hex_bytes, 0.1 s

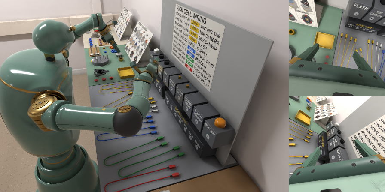R 38 479 910, 22 18 96, 47 -88 5, 110. L -183 486 1224, 48 87 14, 28 0 -96, 110. Camera 742, 0 58 81, 100 0 0

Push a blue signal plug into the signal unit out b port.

7147BE7F27B16C0A7A000800800800800800800000
